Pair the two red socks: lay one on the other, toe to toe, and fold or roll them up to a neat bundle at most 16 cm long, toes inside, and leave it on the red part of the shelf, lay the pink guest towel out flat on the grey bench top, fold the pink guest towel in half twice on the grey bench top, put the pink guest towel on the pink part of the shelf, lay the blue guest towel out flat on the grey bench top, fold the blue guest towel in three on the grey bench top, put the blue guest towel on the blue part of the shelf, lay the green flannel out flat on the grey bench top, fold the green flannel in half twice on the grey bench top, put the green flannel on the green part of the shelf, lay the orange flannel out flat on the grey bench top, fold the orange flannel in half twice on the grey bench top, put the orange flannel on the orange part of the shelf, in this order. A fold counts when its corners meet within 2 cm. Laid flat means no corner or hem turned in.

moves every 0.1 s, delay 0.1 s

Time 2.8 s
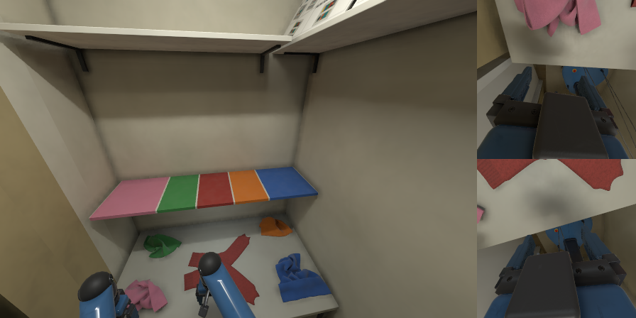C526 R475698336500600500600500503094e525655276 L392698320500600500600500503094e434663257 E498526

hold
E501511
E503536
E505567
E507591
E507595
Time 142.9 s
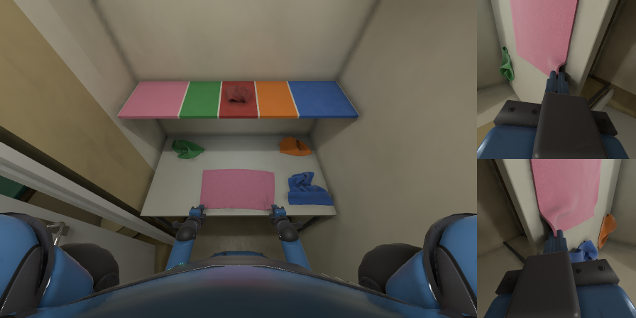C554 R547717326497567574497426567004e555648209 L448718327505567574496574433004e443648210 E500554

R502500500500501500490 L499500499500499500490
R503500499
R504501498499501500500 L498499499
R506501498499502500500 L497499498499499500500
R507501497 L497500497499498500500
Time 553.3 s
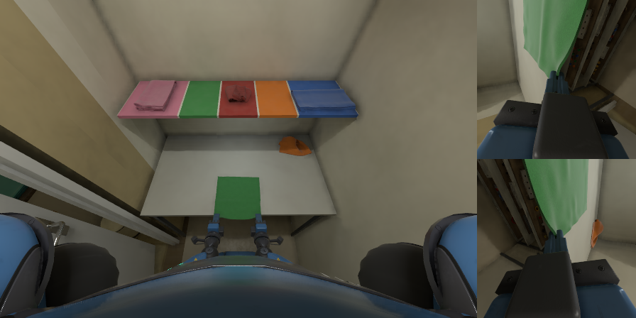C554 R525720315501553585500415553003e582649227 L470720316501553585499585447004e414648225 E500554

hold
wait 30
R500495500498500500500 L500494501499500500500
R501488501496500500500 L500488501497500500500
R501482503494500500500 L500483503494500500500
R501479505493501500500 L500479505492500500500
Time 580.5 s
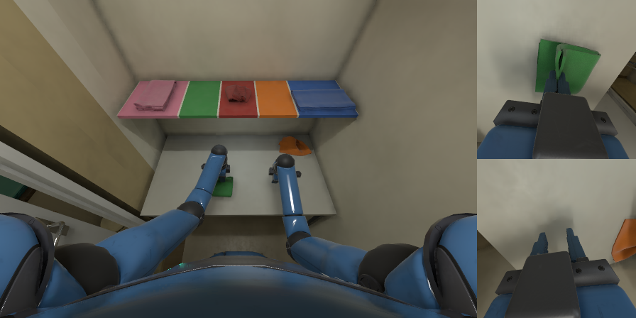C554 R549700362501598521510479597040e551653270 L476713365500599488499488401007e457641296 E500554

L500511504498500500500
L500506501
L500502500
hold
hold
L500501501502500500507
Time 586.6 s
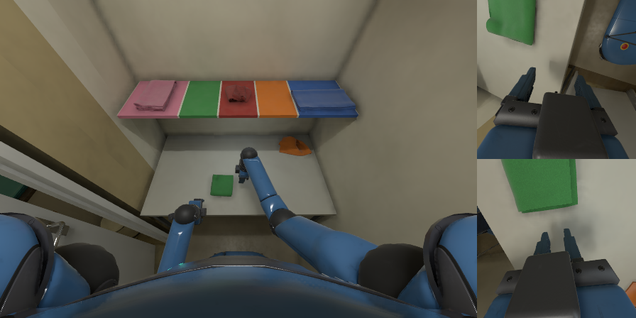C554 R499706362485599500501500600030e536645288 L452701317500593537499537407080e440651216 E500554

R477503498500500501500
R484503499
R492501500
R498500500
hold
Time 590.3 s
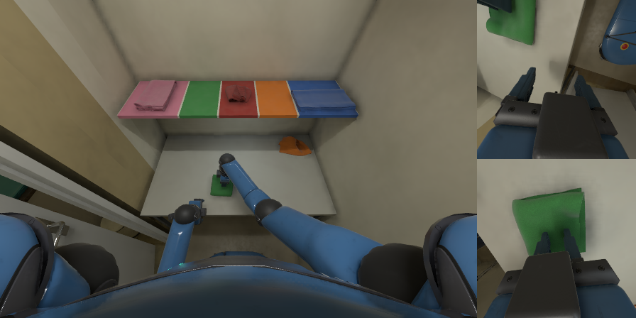C554 R477716362486599502501499600030e524638294 L452701317500593537499537407080e440651216 E500554

hold
hold
hold
R500501494
R500501488500500499500
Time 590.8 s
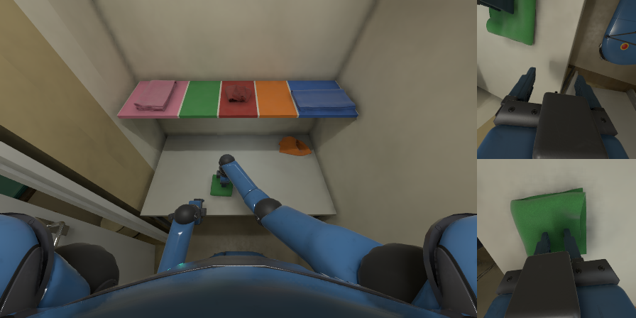C554 R477716361486599502501498600030e525638293 L452701317500593537499537407080e440651216 E500554

R499501482
R499501478500499498500
R500502473499499498500
R499501471499500498500
R499502471500499498500
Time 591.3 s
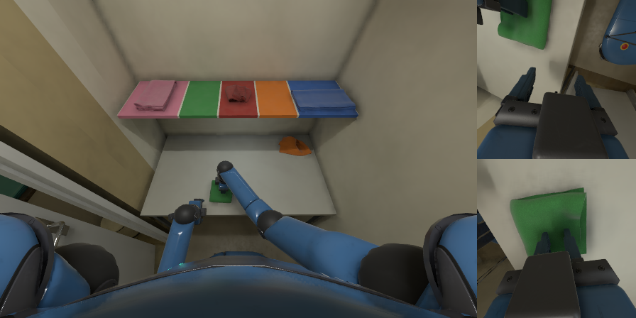C554 R476717349489599502500498600030e527645283 L452701317500593537499537407080e440651216 E500554

R498502472500499498500
R498502471499499498500
R499501471499500498500
R499502472499500498500
R498502475499499498500
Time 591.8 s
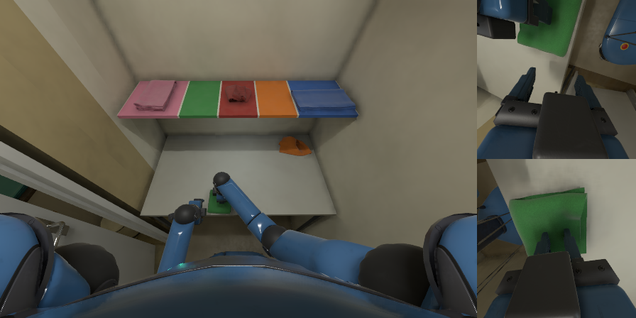C554 R475717334493600501499498600030e531650272 L452701317500593537499537407080e440651216 E500554

R499502480
R499502485500500499500
R500502491500500499500
hold
hold
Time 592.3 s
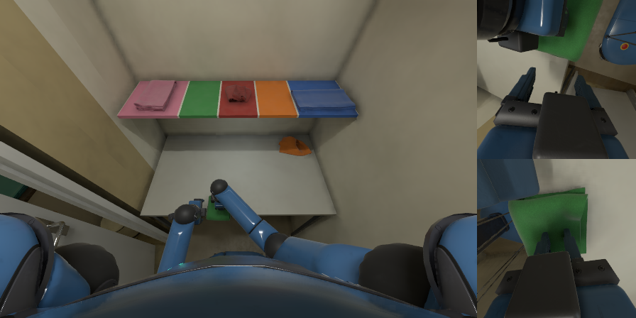C554 R475717328495600502498498600030e532651269 L452701317500593537499537407080e440651216 E500554

hold
R500492500500500500500
R502483501501500500505
R506479504503502501500
R512480507504504501500 L501500499500500500505
R522482511504506501500 L505503496501500500500
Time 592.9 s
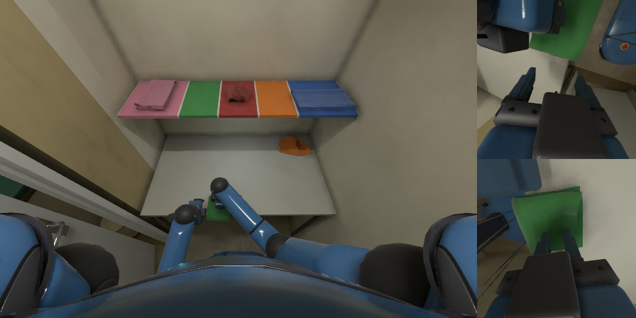C554 R477710329494600505500495600035e535652266 L452701317501593537499537407080e440651216 E500554

R531484515504507501503 L510507493502500500504
R538486516504507500500 L516511490504500500500
R543488516504508500503 L521514489505500500500
R544490515505508500500 L524514492507500500500
R544491515505508500504 L525514496510500500500
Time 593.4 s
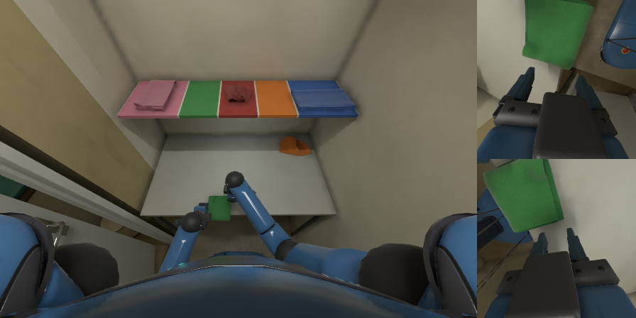C554 R496702337494599513514488598041e543655262 L459706313500590543499543410084e429648213 E500554

R542492513503509500500 L526513499513500500500
R541493511502510500505 L525512500514500499500
R540494511502510500500 L518511500515500499504
R541494511502510500504 L510513499516500500500
R541494510502511500500 L504515498516500500500
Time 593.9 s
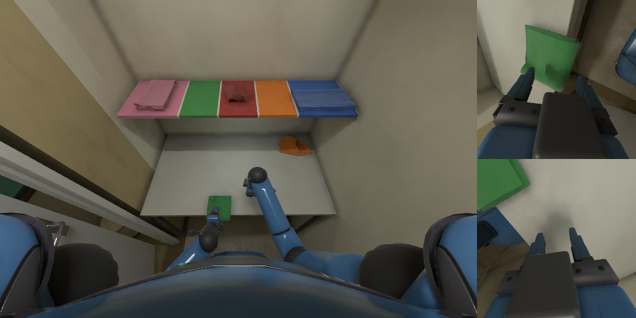C554 R519698344496598520531483593054e548655258 L471713312500576565499565424084e415647221 E500554

R541495509502511500504 L501516499515500499500
R539495508502510500500 L501510507513500499497
R535496507502508499500 L502503516511500499500
R528497507502507499500 L501499520508500500500
R521498505501505500500 L500498520506500500500
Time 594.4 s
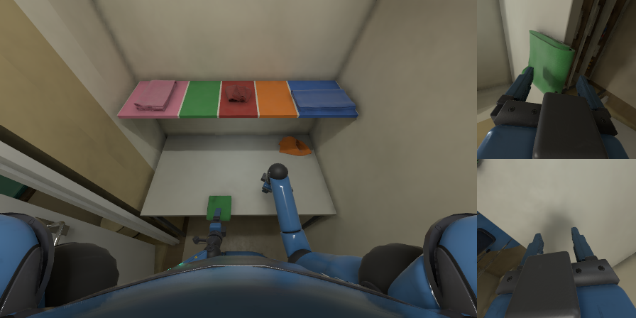C554 R540695348500597523547480586058e551656257 L472719316501558582499582442088e416649225 E500554

R511499503501503500500 L500498513503500500500
R503500501501501499505
R500500500500500499500
hold
R500499500500500500497
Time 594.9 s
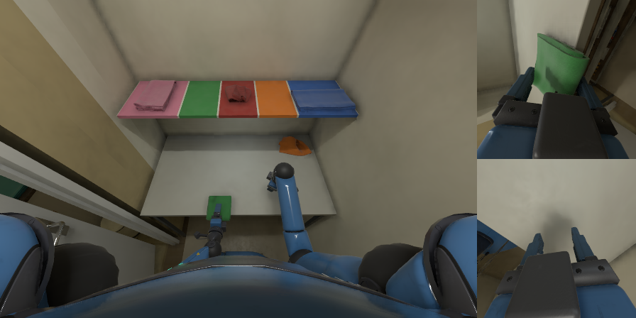C554 R544695349501597524550479584063e551656257 L472718321501555584499584445085e418650225 E500554

hold
hold
R500500500500500500507 L500501498501500500489
L500502496501500500477
L500502496501500500500
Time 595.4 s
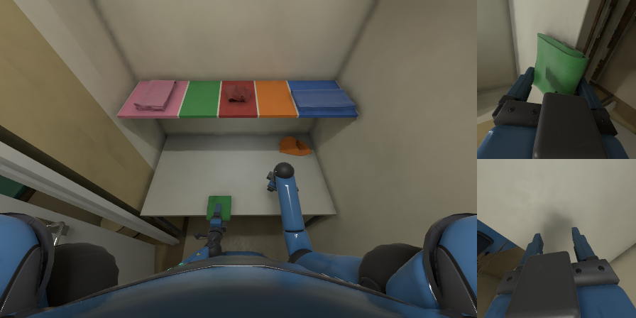C554 R544695349501597524550479584060e551656257 L472719320501554584499584446085e417649225 E500554

L500502496501500500465
L499502496501500500500
L500501496501500500472
L500500497501500500500
L500500497501500500489
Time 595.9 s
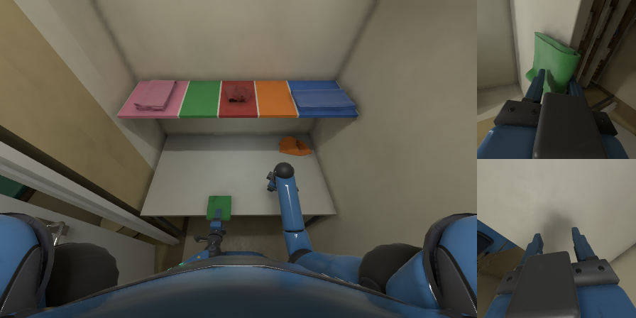C554 R544695349501597524550479584060e551656257 L472719318501553585499585447039e416649226 E500554

L500498497501500500500
L500495498501500500490
L499496498500500500490
L500499498500500500490
L500501498500500500490
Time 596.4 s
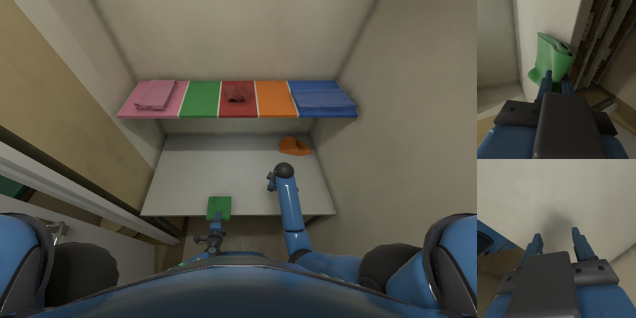C554 R544695349501597524550479584060e551656257 L472718317501552586499586448020e414649227 E500554

L500502499500500500490
L500502499500500500491
hold
hold
hold
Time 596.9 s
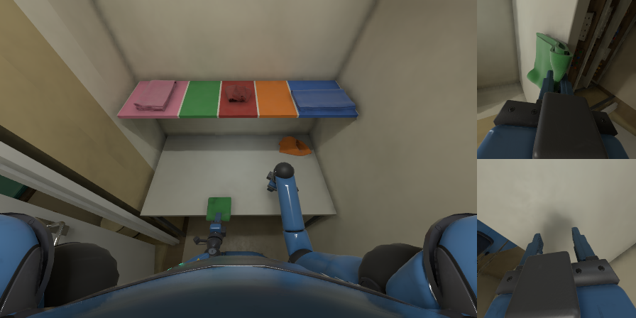C554 R544695349501597524550479584060e551656257 L472719316501551586499586449014e414649227 E500554

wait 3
L500491502501500500500
L500481505503500500500
L499473510504500500500
L499468515504500500500
L499464520503500500500
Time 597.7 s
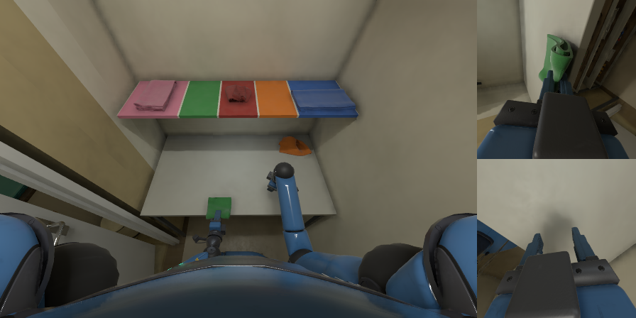C554 R544695349501597524550479584060e551656257 L472710320501548588499588452014e414648224 E500554

L499462525503500500500
L497461527503500500500
L496461526503500500500
L494462524503500500500
L493462522503500500500
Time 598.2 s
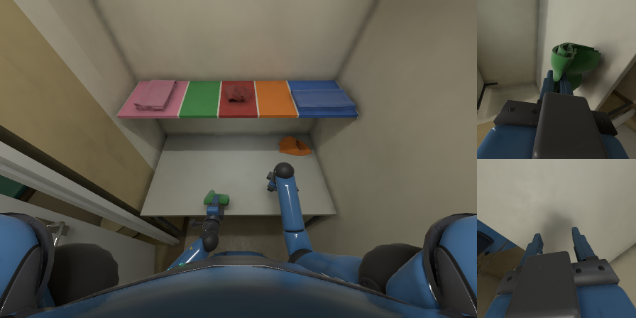C554 R544695349501597524550479584060e551656257 L471689333501544590499590456013e422649218 E500554

L494461522503500500500
L494460523
L493460522502499500500
L493460521503500500500
L493459519503500501500
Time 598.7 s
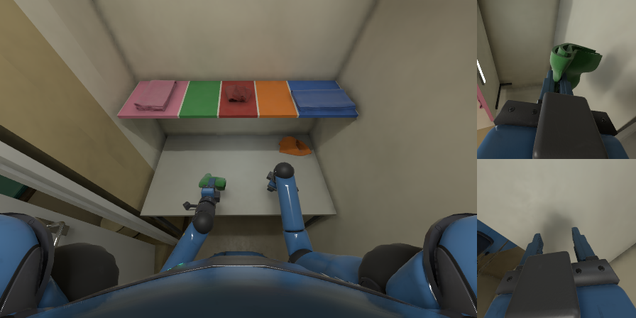C554 R544695349501597524550479584060e551656257 L467668345501540592500592460013e431651221 E500554

L493458518503500501492
L493458516503500500500
L493457515503499500500
L494456514503499500500
L493456514503500500504
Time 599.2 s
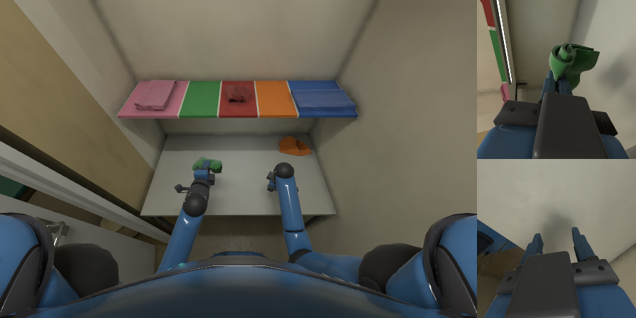C554 R544695349501597524550479584060e551656257 L463645354501535594499594465011e439655231 E500554

L493455514504500500500
L492454514504500500500
L493455515503500500500
L494456516503500500500
L495457517504500500500
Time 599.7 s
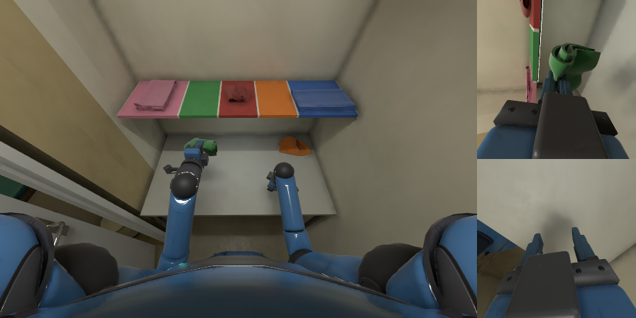C554 R544695349501597524550479584060e551656257 L460620362501529596499596471012e445656251 E500554

L495459518504500500500
L495459520503500500500
L494460521503499500500
L495463521503499500500
L496466519503500500500
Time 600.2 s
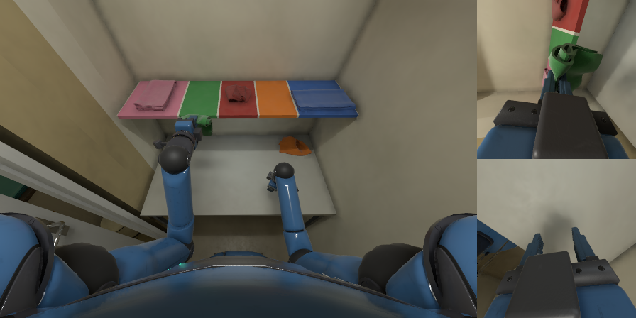C554 R544695349501597524550479584060e551656257 L457598373501524597499597476012e449651277 E500554

L497472516503500500500
L499480512
L500490506
hold
hold
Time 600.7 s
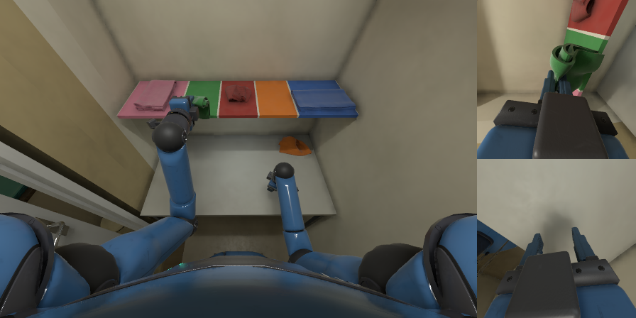C554 R544695349501597524550479584060e551656257 L456587380501521598499598479011e450647287 E500554

hold
L500499500
hold
hold
hold
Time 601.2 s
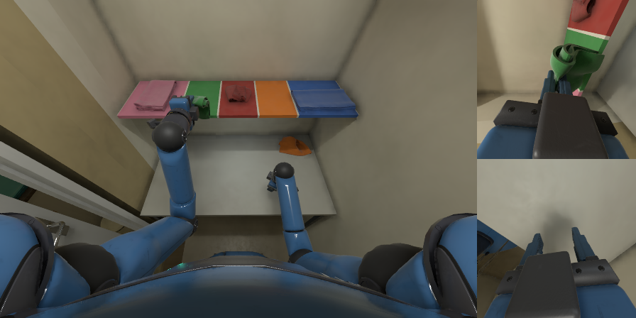C554 R544695349501597524550479584060e551656257 L456587380501521598499598479011e450647288 E500554

hold
L499497505
L499495511
L499494517
R500500500 L500493523
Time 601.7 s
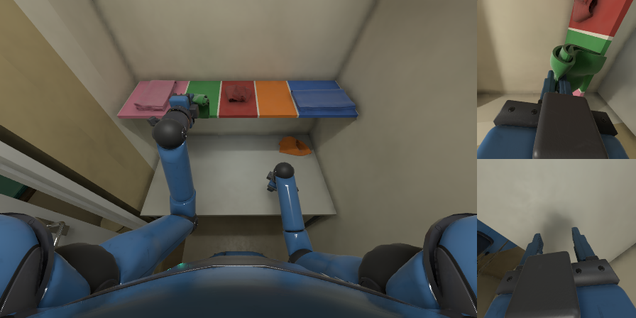C554 R544695349501597524550479584060e551656257 L456586383501521598499598479011e450645292 E500554

L500494527
L501496528
L501498529
L500499529
L499499530500501500500
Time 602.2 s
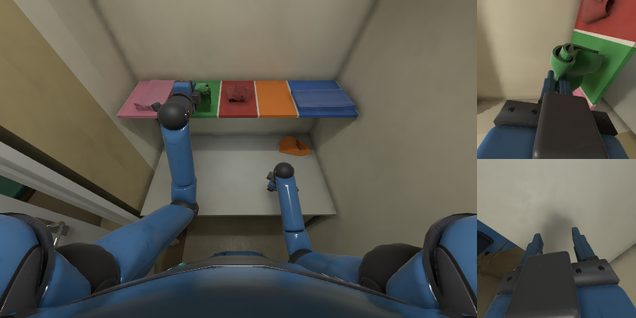C554 R544695349501597524550479584060e551656257 L456584399500521598499598479011e451639300 E500554

L499499530
L500500530500500500500
L501500529
L501500529499500500500
L501500529
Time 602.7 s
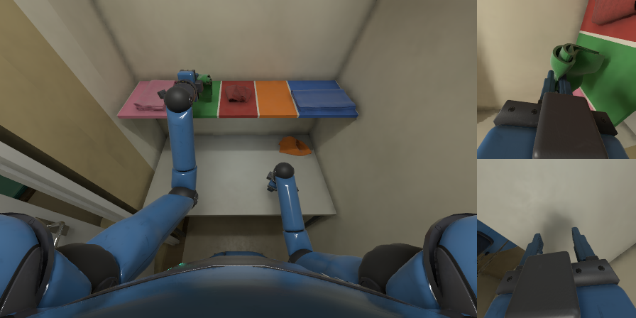C554 R544695349501597524550479584060e551656257 L456584415501522597499597478011e450632309 E500554

L501501530499500500500
L500502531499500500500
L499502530499500500500
L500503527498500500500
L500508524497500500500
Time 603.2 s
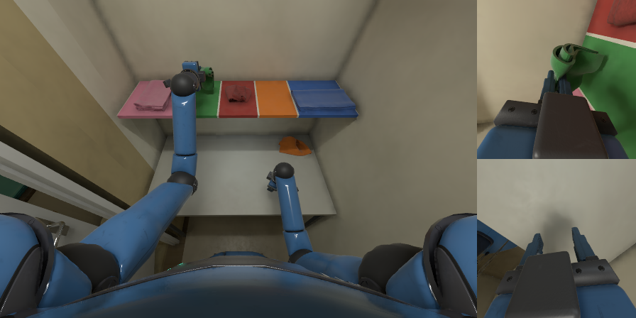C554 R544695349501597524550479584060e551656257 L456585432501525597499597475011e450623317 E500554

L499513518496500500500
L499516501495500500500
L499516484494500500500
L499518475493500500500
L500517473493500500500
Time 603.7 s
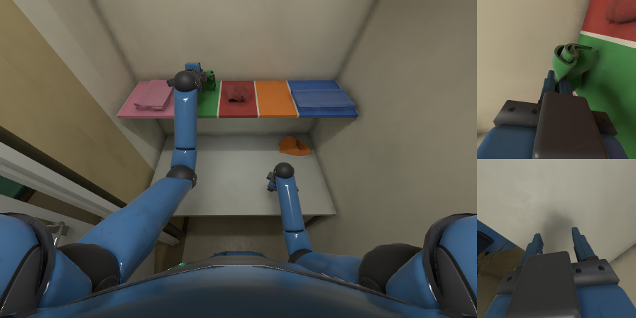C554 R544695349501597524550479584060e551656257 L456593434501534594499594466011e450625316 E500554

L501518474492500500500
L501519477491500500500
R500500500 L501520478491500500500
L501520478492500500500
L501519478493500500500
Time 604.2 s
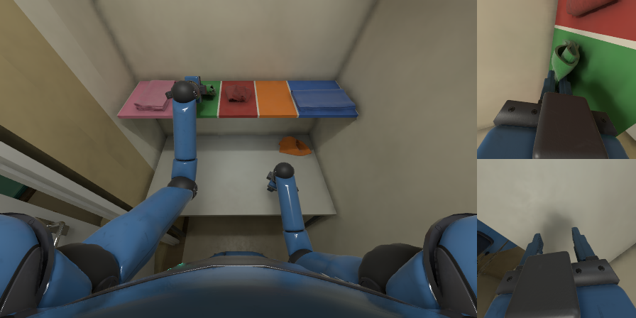C554 R544695349501597524550479584060e551656257 L456603421501547588499588453011e450631310 E500554

L501517480494500500500
L500513483495500500500
L500510487496500500500
L501505494
L501502499
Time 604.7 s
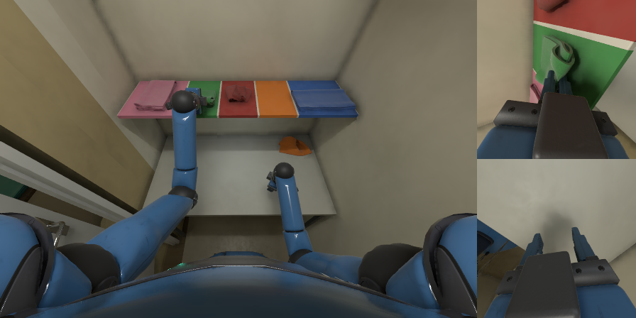C554 R544695349501597524550479584060e551656257 L456611412501554584499584446011e450635306 E500554

hold
hold
L499497501499500500514
L499495502498500500524
L500494503498500500500
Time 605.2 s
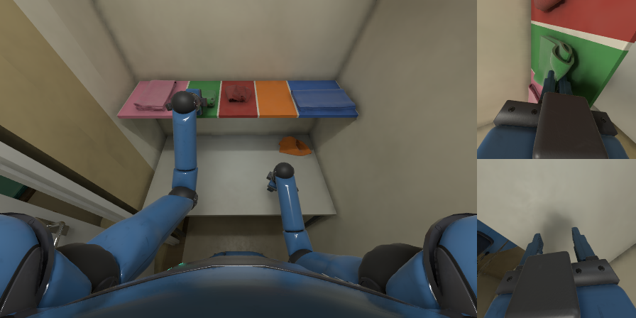C554 R544695349501597524550479584060e551656257 L456610412501555584499584445011e450634307 E500554

L500494504497500500539
L500494504496500500500
L500494503495500500500
L500497500494500500500
L500500496493500500500
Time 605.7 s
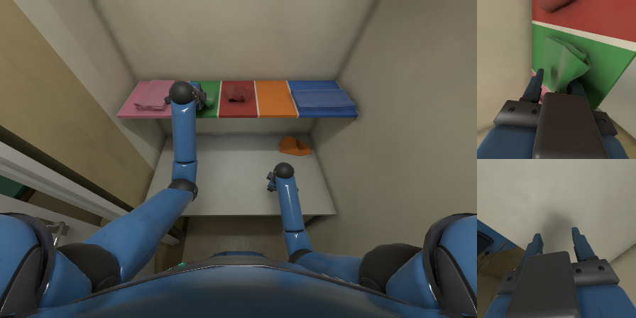C554 R544695349501597524550479584060e551656257 L456608414501561579499579439050e450629312 E500554

L500502492491500500500
L500502488489500500500
L500502484489500500505
L499501482491500500500
L499495482496500500500
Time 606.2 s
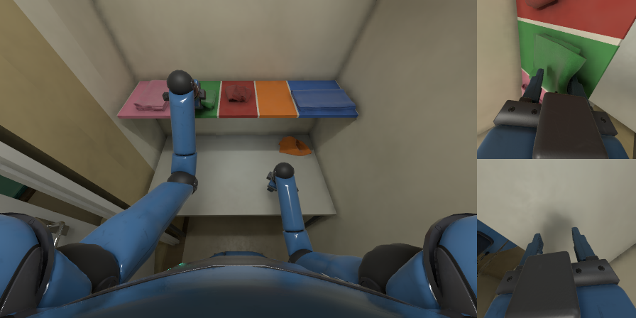C554 R544695349501597524550479584060e551656257 L456609408501574567499567426050e451625316 E500554

L500490482502500500497
L501485484507500500500
L501482487509500500500
L501481489509500500507
L500481490510500500500
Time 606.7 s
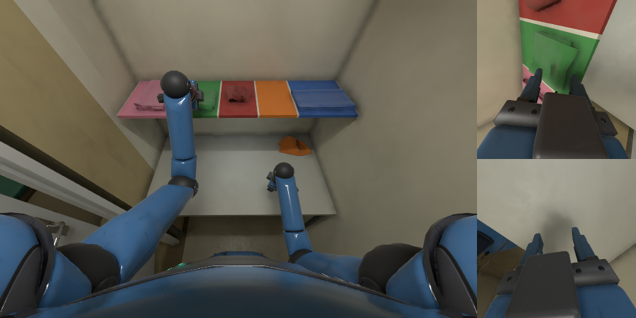C554 R544695349501597524550479584060e551656257 L456602400501568573499573432053e451629312 E500554

L499487490510500500500
L498493488508500500500
L497497486506500500500
L495500485506500500500
L492502484505500500500
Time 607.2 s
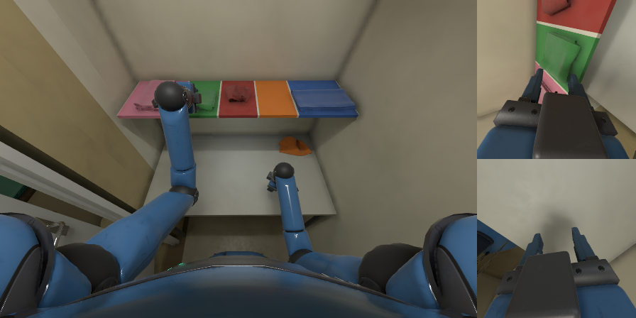C554 R544695349501597524550479584060e551656257 L455597393501556583499583444052e450635305 E500554

L490504482505500500500
L490506483505500500500
L490507485504500500500
L491507488503500500500
L493506491502500500500
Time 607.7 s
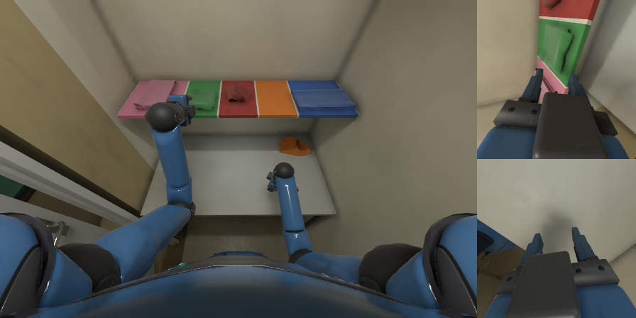C554 R544695349501597524550479584060e551656257 L450599384501548588499588452052e447643295 E500554

L496503495
hold
L500500500
L500500500
R499499500500500500503
R497494502502499500500 L496500498501500500500
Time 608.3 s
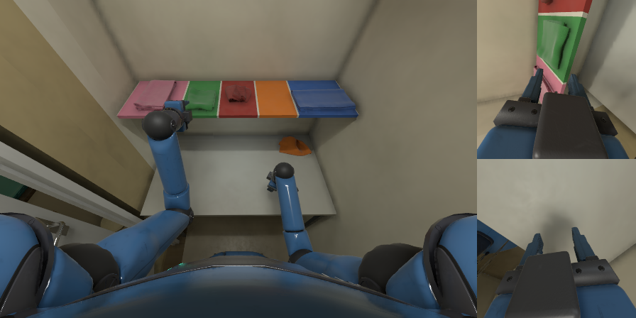C554 R544695349501597524550479584060e551656257 L448601382501547588499588453052e446644293 E500554

R494488505505497500495 L492500497
R490482508508495500500 L488499495501500500500
R488476510511494499489 L484499493501500500500
R486472511512493499500 L483500492502500500500
R485469511513492499496 L483501493
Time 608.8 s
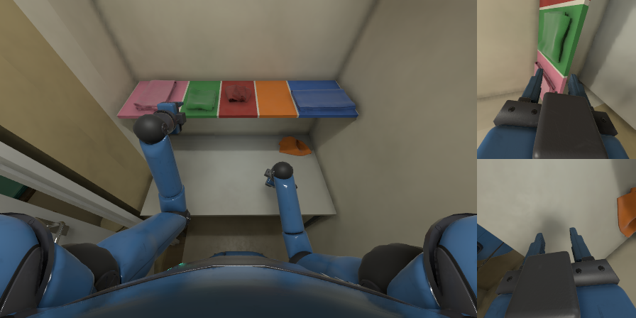C554 R539684354499592540542465583052e551656256 L441601379501545589499589455052e442645290 E500554

R484467512513492499500 L487500494
R483467512513492499497 L491499495501500500500
R482466513514492499500 L495500497
R482465513513492499496
R481464513513492499500
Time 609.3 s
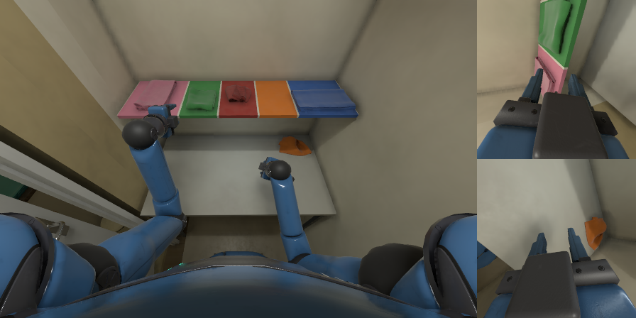C554 R529666361493579560529443577041e550656256 L437601377501544590499590456052e440646288 E500554

R481463512513493499496
R480461511512493499500
R479458511510493498496
R478456511509493497500
R478453510509493496496
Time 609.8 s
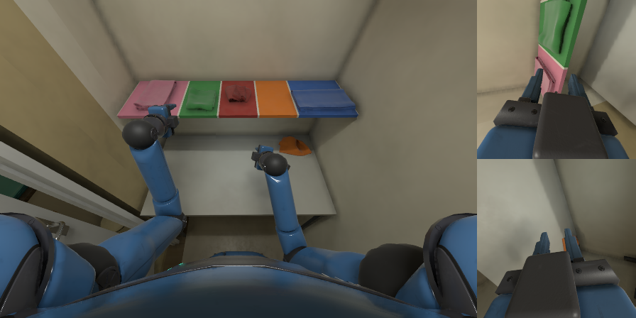C554 R518643367486565574516427567033e546654264 L437601378501544590499590456052e440646289 E500554

R478454509509494496500
R477454509509494497496
R477455510509494497500
R477456511509494496496
R478460513508494496500
